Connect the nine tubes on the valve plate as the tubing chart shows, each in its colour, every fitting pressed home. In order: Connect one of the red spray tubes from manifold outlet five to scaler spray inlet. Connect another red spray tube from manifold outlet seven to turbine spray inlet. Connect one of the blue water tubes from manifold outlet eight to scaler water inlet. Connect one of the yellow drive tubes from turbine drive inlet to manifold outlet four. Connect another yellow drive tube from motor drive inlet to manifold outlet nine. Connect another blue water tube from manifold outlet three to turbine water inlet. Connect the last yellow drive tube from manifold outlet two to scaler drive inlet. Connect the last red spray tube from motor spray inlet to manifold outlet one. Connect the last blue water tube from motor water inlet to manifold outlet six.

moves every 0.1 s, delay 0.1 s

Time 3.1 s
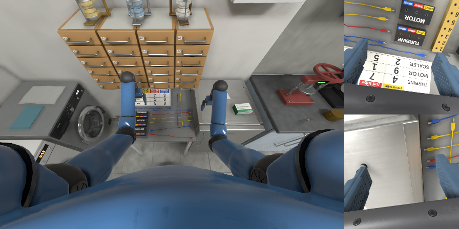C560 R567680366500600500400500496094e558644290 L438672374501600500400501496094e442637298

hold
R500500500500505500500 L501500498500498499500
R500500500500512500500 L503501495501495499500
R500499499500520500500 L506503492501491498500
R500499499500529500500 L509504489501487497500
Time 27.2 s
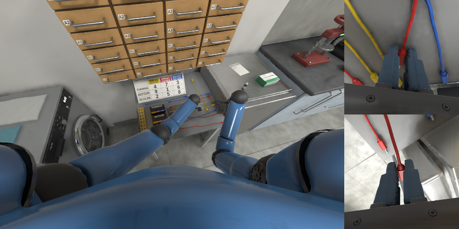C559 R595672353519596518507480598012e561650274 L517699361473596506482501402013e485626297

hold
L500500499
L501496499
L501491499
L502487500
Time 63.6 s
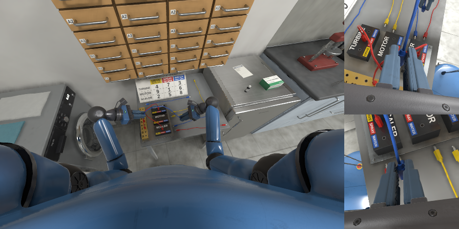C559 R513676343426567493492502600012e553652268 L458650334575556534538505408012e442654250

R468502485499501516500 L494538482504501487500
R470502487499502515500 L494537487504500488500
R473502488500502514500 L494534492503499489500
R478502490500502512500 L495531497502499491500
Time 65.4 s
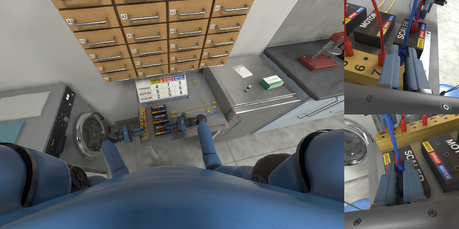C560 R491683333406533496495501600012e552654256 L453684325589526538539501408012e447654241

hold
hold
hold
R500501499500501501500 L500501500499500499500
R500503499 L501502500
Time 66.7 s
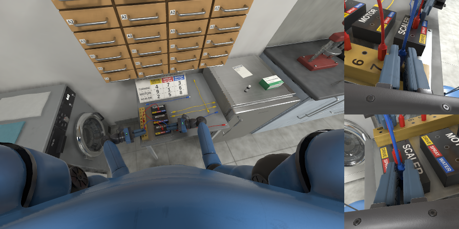C559 R491688333405530496496500600012e551654258 L453688326590523538539501408012e446654243

R499504500 L500504500
R500500499 L500500500
R499500499
hold
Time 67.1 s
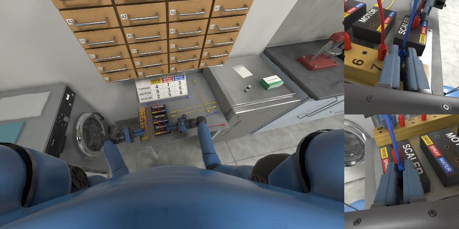C559 R491687333405531496496500600012e552654257 L453687326589524538539500408012e446654242

L500501500
hold
hold
R499500499500500500514 L500501500500500500515
R499500499500500500505 L500501500500500500505
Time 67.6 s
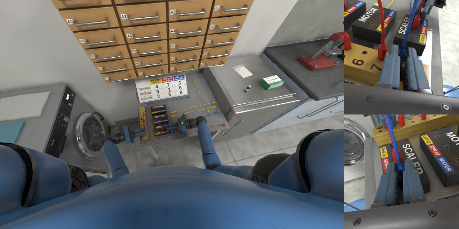C559 R491687333405531496496500600012e552654256 L453688326589525538539500408012e446654242

hold
hold
hold
hold
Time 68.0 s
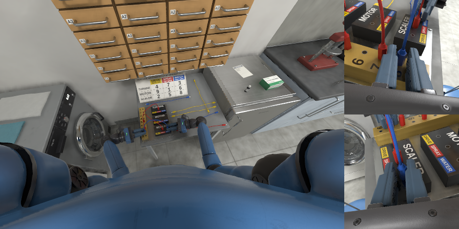C559 R491688332405532496496500600017e552654256 L453688326589524538539500408020e446654242

hold
hold
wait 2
R509497501 L492497496
R518494502500500499500 L485495493500500501500
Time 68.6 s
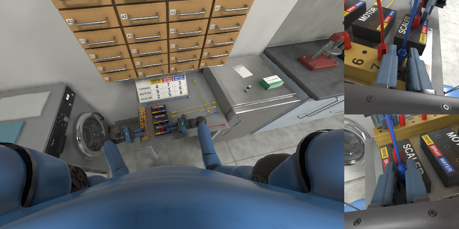C559 R491688333405531496496500600017e552654256 L453688326589525538539500408017e446654242

R523494505500503496500 L485495492499501504500
R525496508500506492500 L490495490497503507500
R524498511499509489500 L497496489496505509500
R522500513499511487500 L502498489496505510500
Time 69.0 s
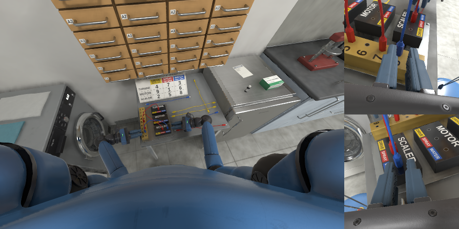C560 R500685335407537501501500600017e553654255 L447686322588530536538500407017e446654242

R520500513499511486500 L505499490497505511500
R520500512498511486500 L506500490497506512500
R521500512497511487500 L506501491497506512500
R521499512497512487500 L507501492497506511500
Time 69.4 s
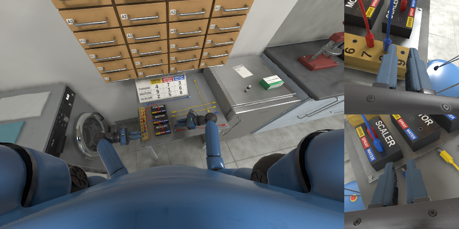C559 R511685341420558516520501598017e553654252 L449685317583549526529501404017e449654239

R521499512496512487500 L508501493498506511500
R522499512496511487500 L508501494498506512500
R523499512495511487500 L508501494499505512500
R522500511494511487507 L508501495499506512507
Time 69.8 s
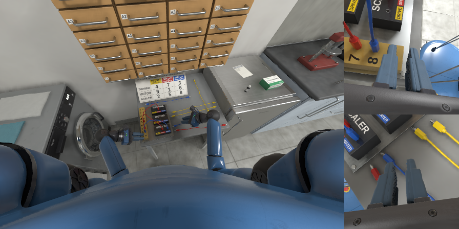C559 R520685346434571524535501594017e553654252 L452686314576562517521502402017e449654237

R522499511494511488500 L508500495499506512500
R521499510493511488500 L507500495500506511500
R521499511493511488500 L507501495500507511500
R522498512493511489500 L507501496500507512500
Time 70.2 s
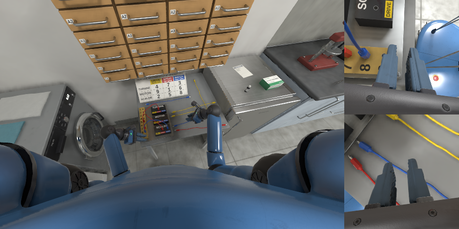C560 R531684351456586526553502585024e553653259 L456686312563577510510505401023e449653234

R523498511492511489500 L507501496500507512500
R522498510491512489500 L507501496500507512500
R522499509490512490500 L506502496501507512500
R522499509490511491500 L505502497501507511500
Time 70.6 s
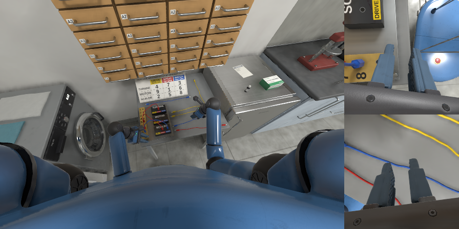C560 R539684355473594521566502575024e553652266 L458687310550586504499505400024e447653233

R522499509490511491500 L505502497501507511500
R522500510490511491500 L505502497502508512500
R522501511490512491500 L505502497502508512500
R522502512490512492500 L504503497502508512500
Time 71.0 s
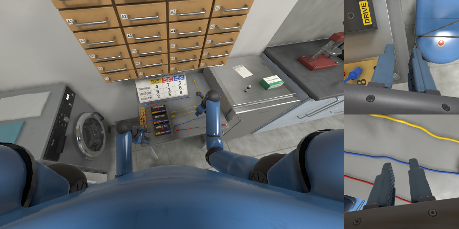C560 R549684359488599509578503562024e553649277 L461688309534594501487506401024e445653232

R522505513490512493500 L504503497503508512500
R522507513490513493500 L504502496504509512500
R522507513490513493500 L504502497504509512500
R521507514490512494500 L505502498504508512500
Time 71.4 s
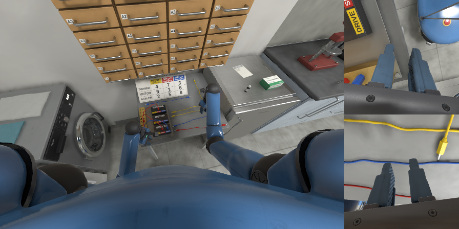C560 R560686366501600492590502543024e555642293 L463689307513599503471507405024e442653231

R520507513490512495500 L505501498504508511500
R519507511491511495500 L504501499505508510500
R516505509492509496500 L503501499504507508500
R512503507493508497500 L503501499503505507500
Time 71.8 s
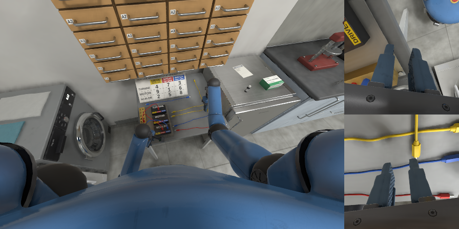C560 R568689370505597478596501528024e557636303 L464690307499600509460508409024e440653230

R509503506495506498500 L503501499503504505500
R507503504497504499500 L502501499503503504500
R504501502
hold
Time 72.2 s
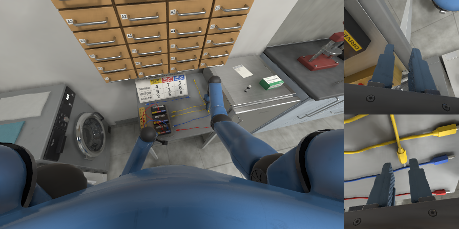C560 R573691373506595469598500518024e560628312 L465690306491599514453508412024e437653230

R499499500500500500500
hold
hold
R500507502501499500500
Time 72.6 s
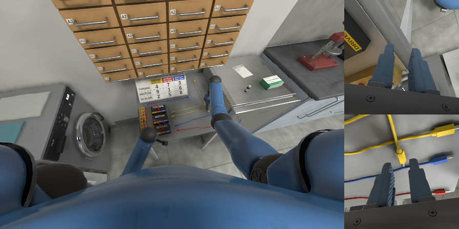C559 R573691373506595469598500518024e560628312 L465690306491599514453508412024e437653230

R499514503502498500500
R499515501502498500500
R500513500
R500510500
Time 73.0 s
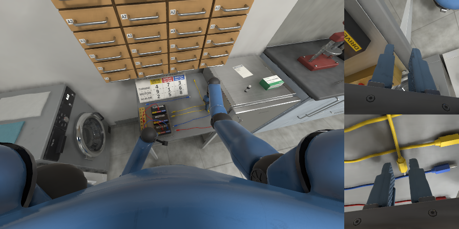C560 R573696374506595471598500520024e560628312 L465690306491599514453508412024e437653230

R500506501
R500503500
hold
hold
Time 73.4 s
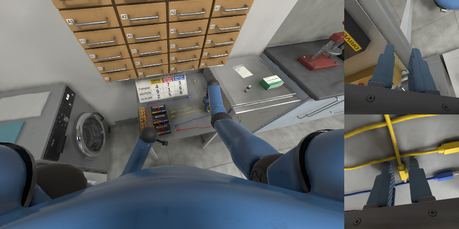C559 R573699374506595471598500521024e560627313 L465690306491599514453508412024e437653230

R500502500500500500476
hold
hold
hold
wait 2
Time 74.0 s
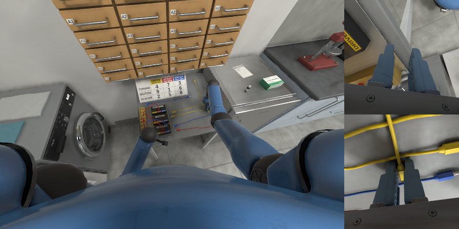C559 R572699374506595471598500521012e560627313 L465690306491599514453508412024e438653230

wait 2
R501499500
R501494500
R501489500
R500485499
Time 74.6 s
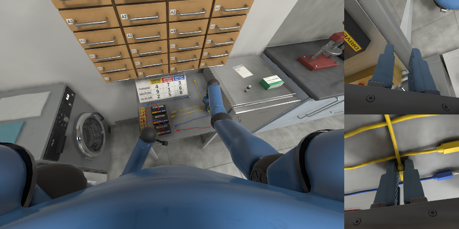C560 R573698374506596471598500521012e560627313 L465690306491599514453508412024e437653230

R500487499
hold
hold
hold
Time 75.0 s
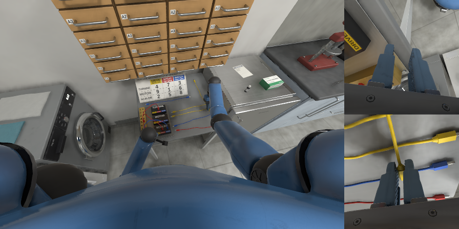C559 R573693374506596471598500521012e560628312 L465690306491599514453508412024e437653230

hold
hold
R500495500503498500500
R500489501507497500500
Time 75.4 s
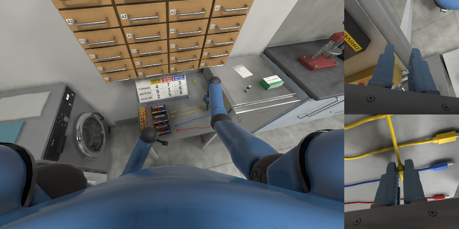C560 R573692374507596473598499522012e560629311 L465690306491599514453508412024e437653230

R500483501511496499500
R500479501513495499500
R500475500515493498500
R500472500516492498500
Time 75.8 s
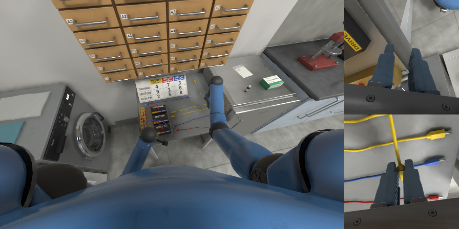C560 R573685375509599490596494527012e558636303 L465690306491599514453508412024e437653230

R500469501515492497500
R500467502515492496500
R500466504514491494500
R501465506513490492500
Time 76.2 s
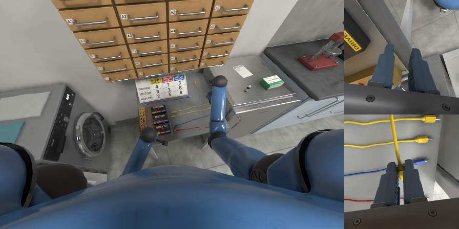C560 R573671375514598515591481537012e557642293 L465690306491599514453508412024e437653230

R500464507511489490500
R498464507510489489500
R498465508509490489500
R499465509508489488500
